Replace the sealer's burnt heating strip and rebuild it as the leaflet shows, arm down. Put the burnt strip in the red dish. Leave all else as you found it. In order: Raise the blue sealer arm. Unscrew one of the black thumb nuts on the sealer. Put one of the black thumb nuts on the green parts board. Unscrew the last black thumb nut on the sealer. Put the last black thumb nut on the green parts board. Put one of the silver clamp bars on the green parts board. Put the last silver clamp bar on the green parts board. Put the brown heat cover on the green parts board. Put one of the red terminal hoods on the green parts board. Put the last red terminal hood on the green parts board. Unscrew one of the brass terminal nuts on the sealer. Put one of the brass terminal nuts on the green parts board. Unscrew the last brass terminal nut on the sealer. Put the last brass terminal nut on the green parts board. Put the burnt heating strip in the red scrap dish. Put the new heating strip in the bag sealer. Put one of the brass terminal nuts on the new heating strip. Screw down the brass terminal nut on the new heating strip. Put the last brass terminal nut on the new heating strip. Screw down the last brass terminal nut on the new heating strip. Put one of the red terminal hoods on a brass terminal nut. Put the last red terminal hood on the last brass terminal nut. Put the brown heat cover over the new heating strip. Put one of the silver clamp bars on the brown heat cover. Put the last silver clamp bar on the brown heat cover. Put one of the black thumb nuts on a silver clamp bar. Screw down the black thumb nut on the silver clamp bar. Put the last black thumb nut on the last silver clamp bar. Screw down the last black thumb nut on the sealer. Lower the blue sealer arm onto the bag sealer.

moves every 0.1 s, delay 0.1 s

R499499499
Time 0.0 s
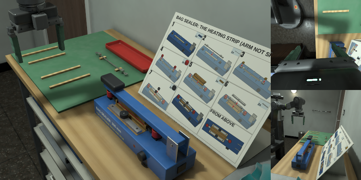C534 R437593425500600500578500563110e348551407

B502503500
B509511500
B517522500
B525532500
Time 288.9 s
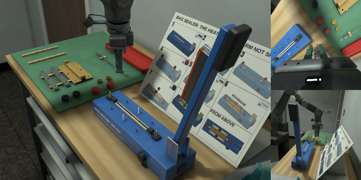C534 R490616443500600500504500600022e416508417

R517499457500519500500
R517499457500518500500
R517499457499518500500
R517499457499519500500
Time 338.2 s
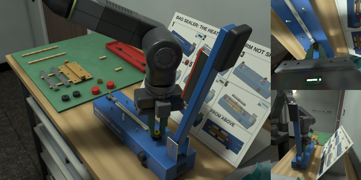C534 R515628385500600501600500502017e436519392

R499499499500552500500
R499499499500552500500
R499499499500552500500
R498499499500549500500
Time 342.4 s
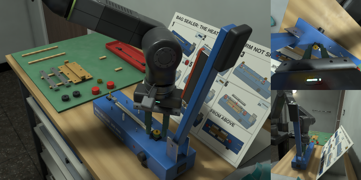C534 R514628385500600501402500518029e436519392

hold
R499499500
R499499500500500499471
hold
hold
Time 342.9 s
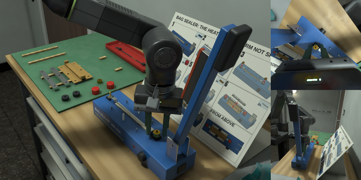C534 R514628385501600501401501515029e436519392

hold
hold
hold
hold
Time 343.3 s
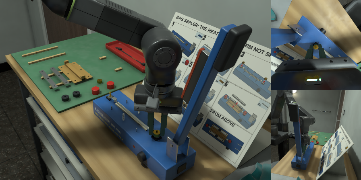C534 R515627385501600501401501515017e436518392

hold
R498500500
R498500500500502501500
R498500500500510501500
R498500500500520501500
R498500500500534501500
R498500500500546501500
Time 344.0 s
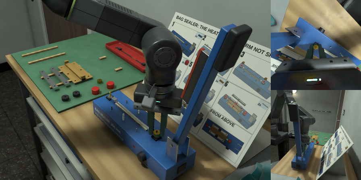C534 R515628385501600500406501535017e436519392

R498500500500551501500
R498500500501552501500
R498500500501552500500
R498500500501551500500
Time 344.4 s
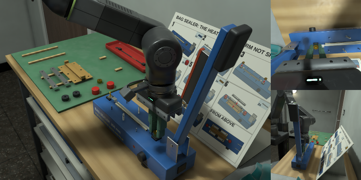C534 R515628385501600500456500590017e436519392

R498500500501551501500
R498500500501552501500
R498500500501552501500
R498500500500552500500
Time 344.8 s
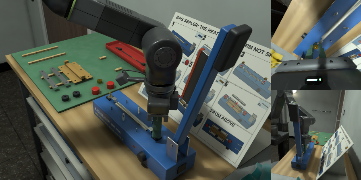C534 R515628385501600500530500595017e436519392

R498500500500552500500
R498500500501552500500
R498500500501552500500
R498500500501552500500
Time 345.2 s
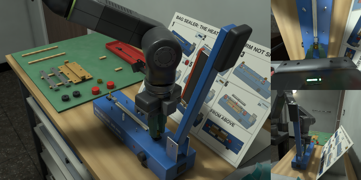C534 R515628385501600500588499548017e436519392

R498500500501552500500
R498500500501552500500
R498500500501551501500
R498500500500551501500
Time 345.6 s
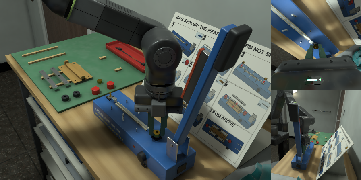C534 R515628385501600500596499473017e436519392

R498500500500552501500
R498500500500550500500
R498500500500538500500
R498500500501525500500
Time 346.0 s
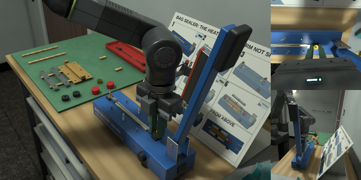C534 R515628385501600500554500416017e436519392

R498500500501514500500
R498500500500508500500
hold
hold
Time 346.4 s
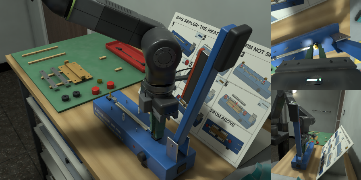C534 R515628385501600500536500407017e436519392

hold
hold
R498500500500499501514
R498500500500499501512
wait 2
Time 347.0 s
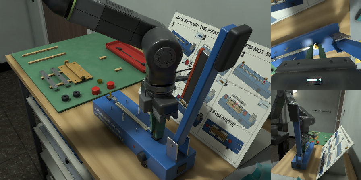C534 R514628385500600500536500407023e436519392

R499499500500498500500
R500498499500490500500
R500499499500480500500
R499499500500466499500
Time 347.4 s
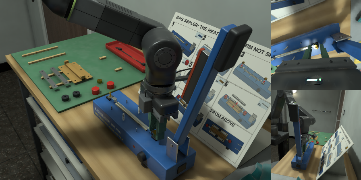C534 R514628385500600500546500411029e436519392

R499499501500454499500
R498498500500449500500
R499499500500448500500
R499499500500448500500
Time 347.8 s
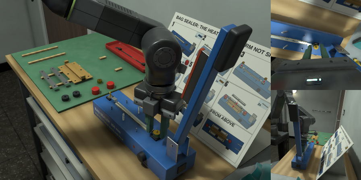C534 R514628385500600500591500458029e436519392

R499499500500447500500
R499500500500447500500
R499500500500448499500
R499499500500448499500
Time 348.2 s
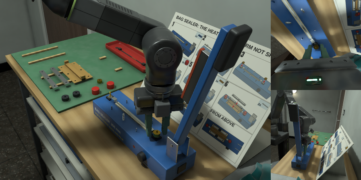C534 R514628385500600501594500534029e436519392

R499498500500448500500
R499499500499448500500
R499500499499448500500
R499499500500448500500
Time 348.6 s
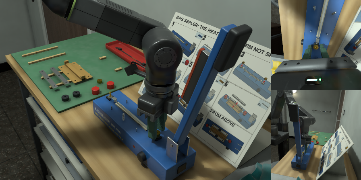C534 R514628385500600500543500590029e436519392

R499499500500448500500
R499499500500448499500
R499499500500448499500
R499499500500448500500
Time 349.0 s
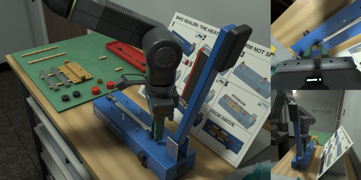C534 R515628385501600500468500595029e436519392

R499499500500448500500
R499499500500448500500
R499499499499450499500
R499499499499461499500
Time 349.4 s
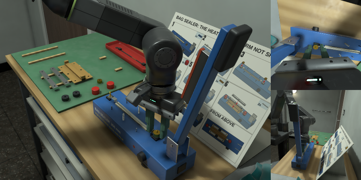C534 R514628385500600501411500546029e436519392

R498499500500475500500
R498499500500488500500
R499500500500496500500
hold
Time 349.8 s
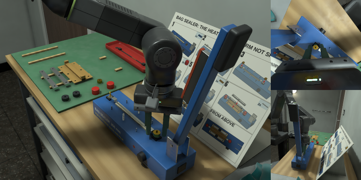C534 R514628385500600500401500515029e436519392

hold
R499499500500500500471
hold
hold
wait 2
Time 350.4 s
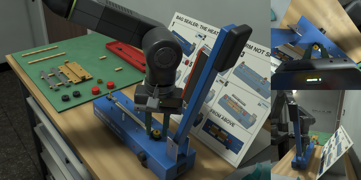C534 R514628385500600500401500515025e436519392

hold
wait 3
R498499500500502500500
R498499500500510500500
R498499500500521500500
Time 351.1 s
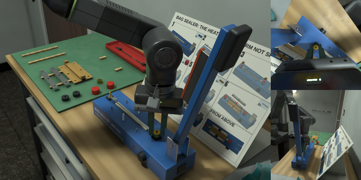C534 R515628385500600500402500517017e436519392

R498499500500535500500
R499499500500546500500
R499499500500551500500
R499499500500552500500
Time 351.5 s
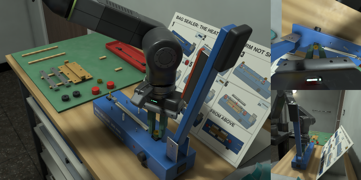C534 R515628385500600500425500566017e436519392

R499499500500551500500
R499499500500551500500
R499499500501552500500
R499499500501552500500
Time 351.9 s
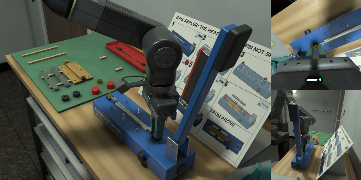C534 R515628385500600500492500600017e436519392

R499499500501552500500
R499499500500552500500
R499499500500552500500
R499499500501552500500
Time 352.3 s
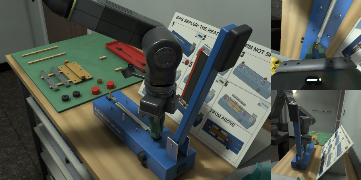C534 R515628385500600500564500577017e436519392

R498499499501552500500
R498499499500551500500
R498499499500551500500
R498499500500552500500
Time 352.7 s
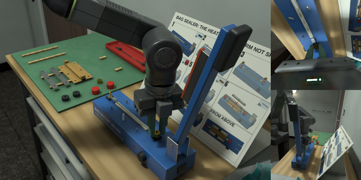C534 R515628385500600500599500512017e436519392

R498499500500552500500
R498499500500552500500
R498499500500552500500
R498499500501549500500
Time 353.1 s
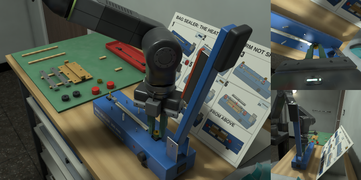C534 R515628385500600500579500439017e436519392

R498499500501538500500
R498499500500525500500
R498499500500514501500
R498499500500507501500
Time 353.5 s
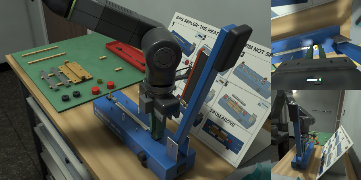C534 R515628385501600500540500409017e436519392

R498499500500503500500
hold
hold
R498499500500500500505
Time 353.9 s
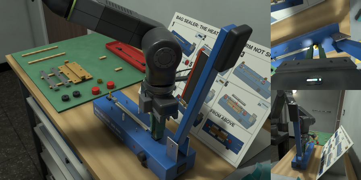C534 R515628385501600500536500407017e436519392

R498499500500500500515
R498499500500500500512
hold
R499498500500499500500
R499499500500498500500
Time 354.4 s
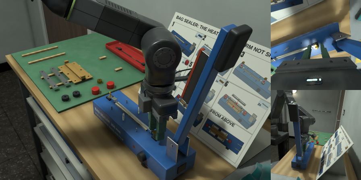C534 R514628385501600500536500407029e436519392

R499499500500490500500
R499499500500479500500
R499499500500465500500
R499500500500454500500
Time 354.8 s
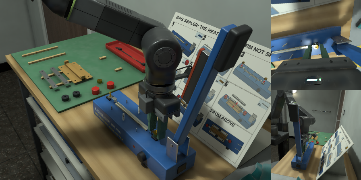C534 R514628385500600501562500422029e436519392

R499499499500449500500
R499499499500448500500
R499499500500448499500
R499499500500448499500
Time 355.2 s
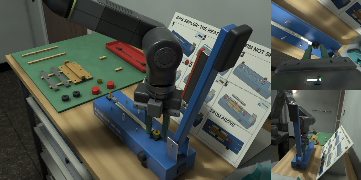C534 R514628385500600501599500487029e436519392

R499499500500448500500
R499499500499448500500
R499499500500448500500
R499499500500448500500
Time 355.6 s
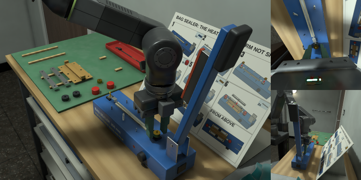C534 R515628385500600500580500560029e436519392

R499500500500448499500
R499500500500448499500
R498499500500448500500
R499499500499448500500
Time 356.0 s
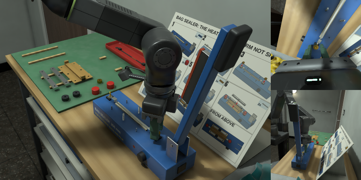C534 R515628385501600501525499597029e436519392

R499499500499447500500
R499499500500447500500
R499499500500448500500
R499499500500448499500
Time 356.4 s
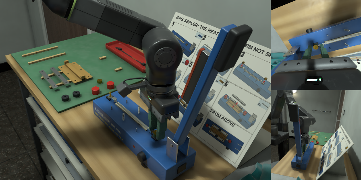C534 R514628385500600500442500581029e436519392

R499499500500448499500
R499499499500450500500
R499499499500462500500
R499499500500475500500
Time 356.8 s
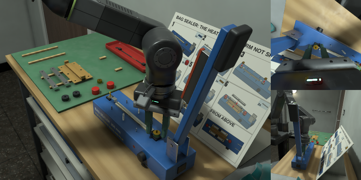C534 R514628385500600501403500526029e436519391

R499499500500488500500
hold
R499499500500500499500
R499499500500500499495
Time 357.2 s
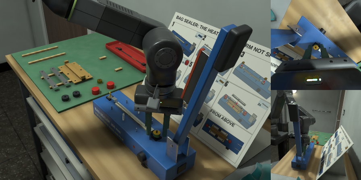C534 R515628385500600501401500515029e436519391

hold
hold
R499499500500500500495
hold
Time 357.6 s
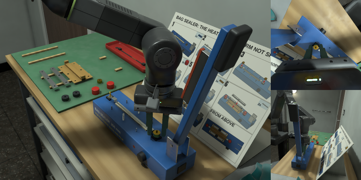C534 R514628385501600501401500515019e436519391

R498499500500500500495
hold
hold
hold
R498500500500500500495
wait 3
R498500500500502500500
R498500500500510500500
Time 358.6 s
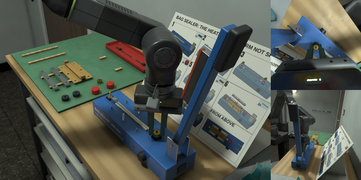C534 R515628385501600501401501515017e436519391

R498500500500520500500
R498500500500532501500
R498500500500542501500
R498500500500547500500
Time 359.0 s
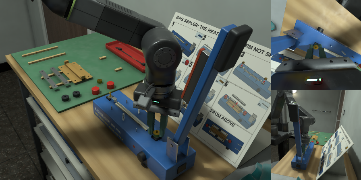C534 R515628385500600500413500549017e436519392

R498500500500547500500
R498500500500547500500
R498500500501547501500
R498500500501547501500
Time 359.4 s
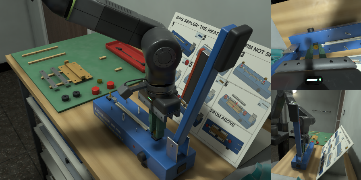C534 R515628385501600500465500594017e436519392

R499500500500545500500
R499500500500535500500
R499500500500524500500
R499500500500514500500
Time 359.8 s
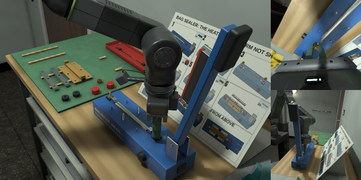C534 R515628385500600500522500598017e436519392

R498500499500508500500
hold
hold
R499500500500507500500
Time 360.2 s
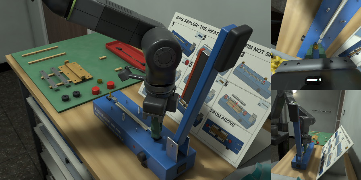C534 R515628385501600500532500595017e436519392

R499499500500514500500
R499499500500517500500
R499499500500516500500
R499499500501510500500
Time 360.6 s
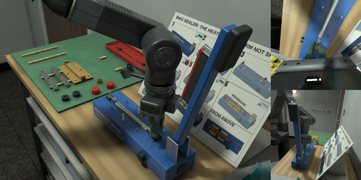C534 R515628385500600500550500587017e436519392

R499499500501504500500
R499499499500501500500
hold
R499499499500501500500
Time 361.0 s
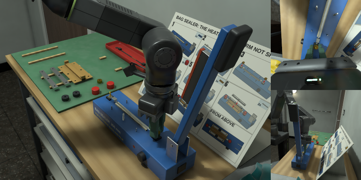C534 R515628385500600501555499583017e436519392

R499499500500507500500
R499500500500514500500
R499500500500517500500
R499500500500517500500
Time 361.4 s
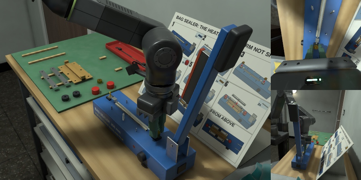C534 R515628385500600501568499573017e436519392

R499500500500511500500
hold
hold
R499500500500507500500
